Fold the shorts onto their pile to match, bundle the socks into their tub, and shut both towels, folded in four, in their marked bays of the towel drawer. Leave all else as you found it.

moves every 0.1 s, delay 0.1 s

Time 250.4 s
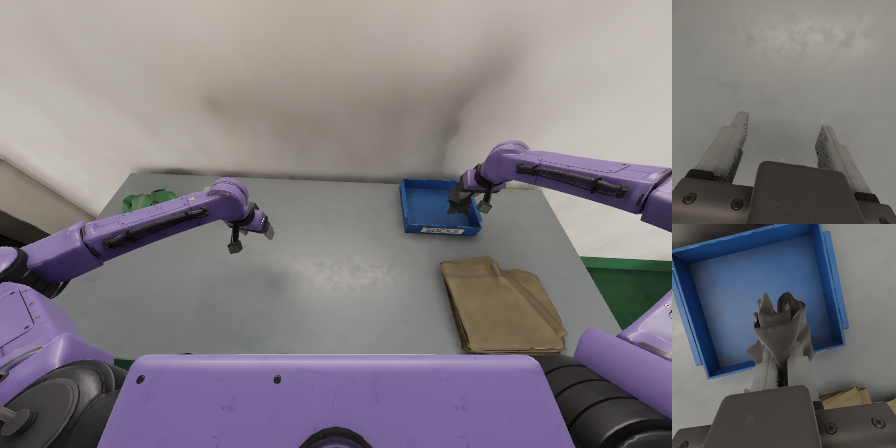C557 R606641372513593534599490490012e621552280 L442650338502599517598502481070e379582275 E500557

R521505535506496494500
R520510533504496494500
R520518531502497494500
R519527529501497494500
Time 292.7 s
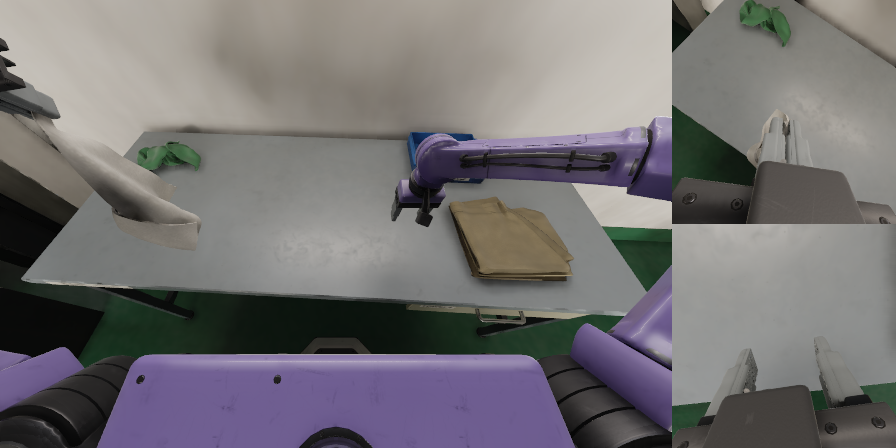C557 R548627337500600509600500501060e609536284 L403543324478579557593500536005e371560253 E500557

L528503519501505500500
L539505527502507500500
L543505530502508501500
L544505530502508500500
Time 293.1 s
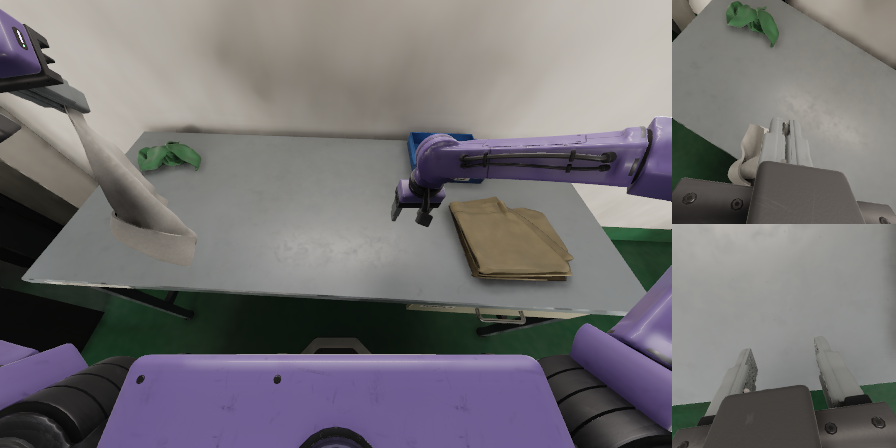C557 R548627337500600509600500501060e609536284 L413545331481578560595500530005e374558260 E500557

L544506530503509500500
L544506530503509500500
L545507531503509500500
L545507531503508500500
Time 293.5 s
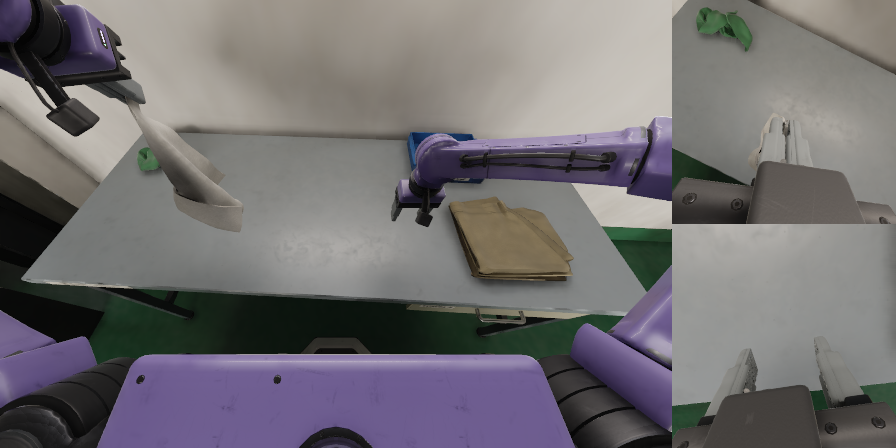C557 R548627337500600509600500501060e609536284 L427547342487576563598500521005e379556271 E500557

L546507530503508500500
L545507529503508500500
L545507529502509500500e524502532
L544506529502509500500e526504532
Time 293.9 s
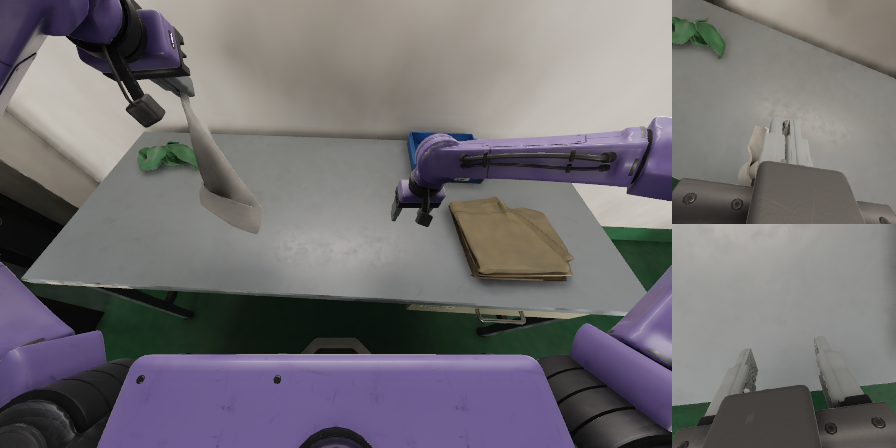C557 R548627337500600509600500501060e609536284 L442549352492575566599499512005e386555281 E500557

L544506529503509500500e527506531
L545507529503509500500e527508529
L545507528503509500500
L544507528503509500500
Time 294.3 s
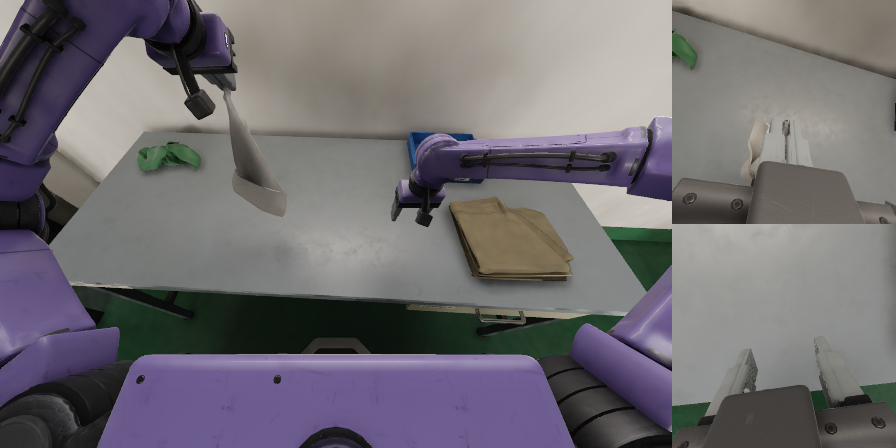C557 R548627337500600509600500501060e609536284 L457551361499573568600500502005e395557291 E500557

L543507527503508500500
L543507527503508500500e530508522
L541506527503508500500e531509521
L529504520502506500500
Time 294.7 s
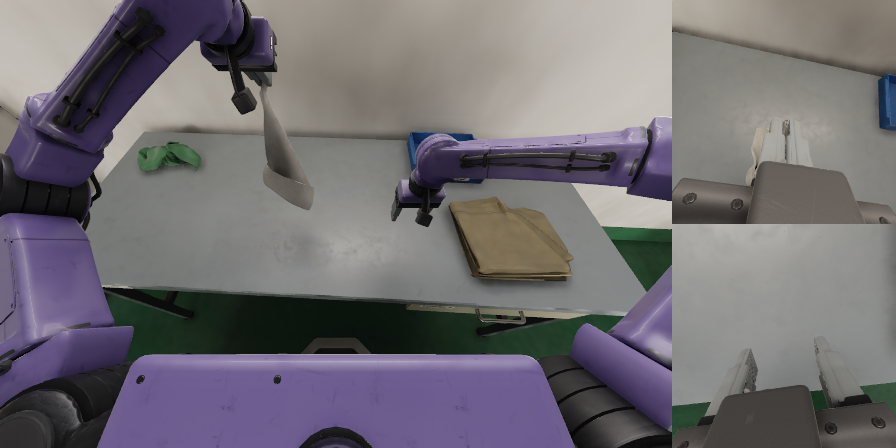C557 R548627337500600509600500501060e609536284 L471554371505572570600500493005e405558299 E500557

L516502511
hold
hold
hold
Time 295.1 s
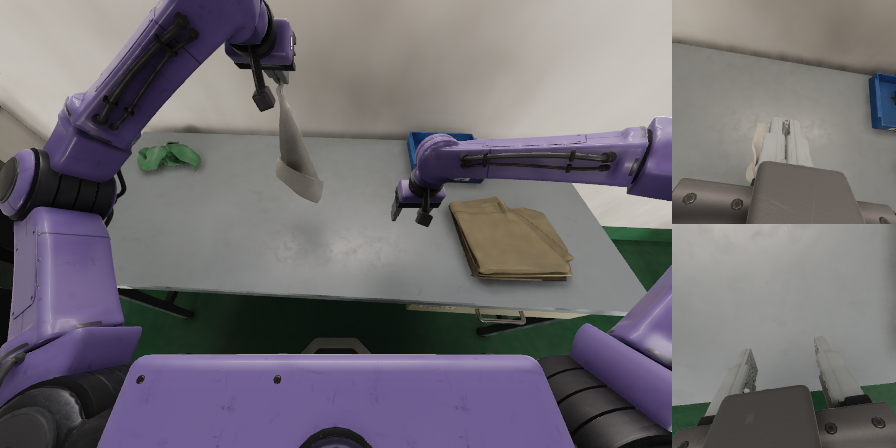C557 R548627337500600509600500501060e609536284 L475555373507571570600500490005e408559301 E500557

hold
hold
hold
hold
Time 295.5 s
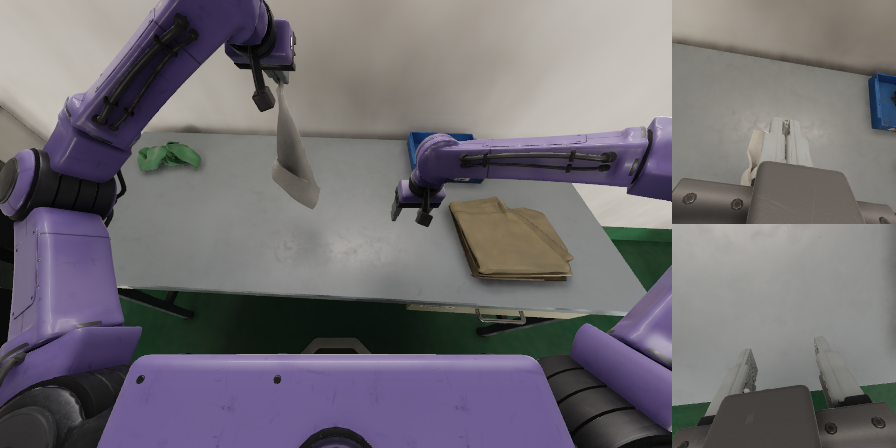C557 R548627337500600509600500501060e608536284 L475555373507571570600500490005e408559301 E500557

hold
hold
hold
hold
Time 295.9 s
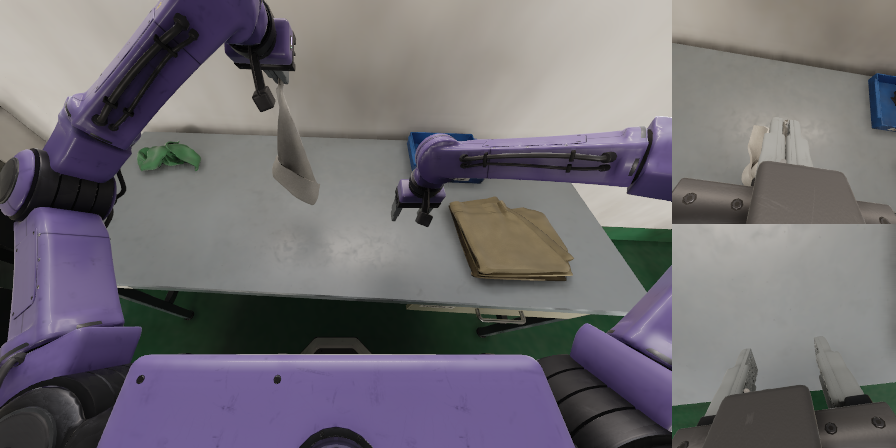C557 R548627337500600509600500501060e609536284 L475555373507571570600500490005e408559301 E500557

hold
hold
hold
hold
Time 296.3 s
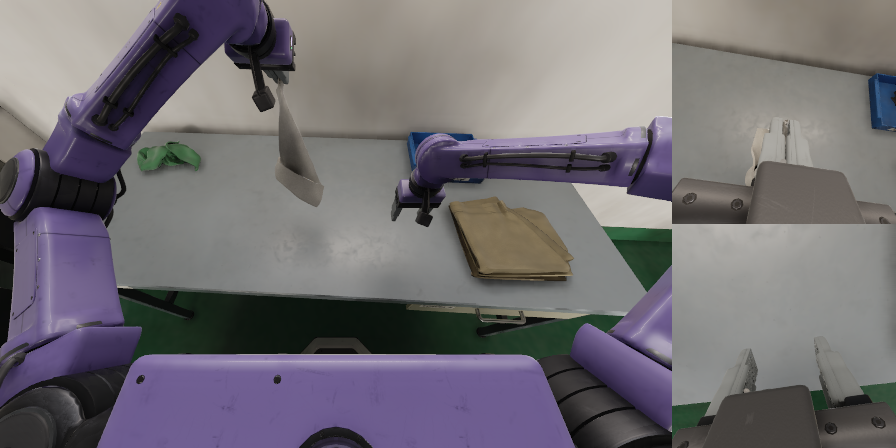C557 R548627337500600509600500501060e609536284 L475555373507571570600500490005e408559301 E500557

hold
hold
hold
hold
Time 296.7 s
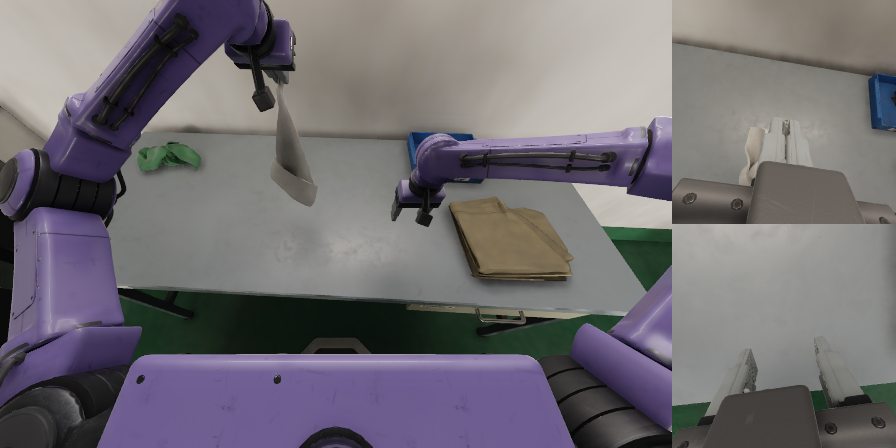C557 R548627337500600509600500501060e609536284 L475555373507571570600500490005e408559301 E500557

hold
hold
hold
L509502497499508500500
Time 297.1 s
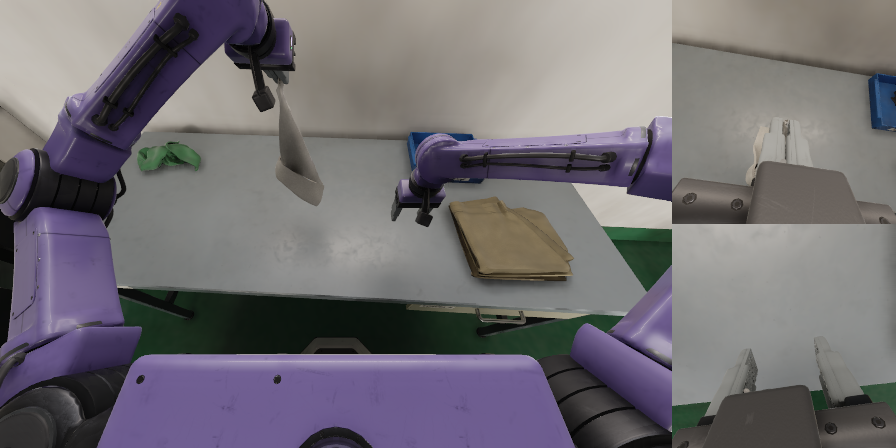C557 R548627337500600509600500501060e609536284 L475555373507571570600500490005e408559301 E500557

L519505495498516501500
L527508492498523501500e503514504
L529509492498525501500e505515505
L529509491497525501500e506516505
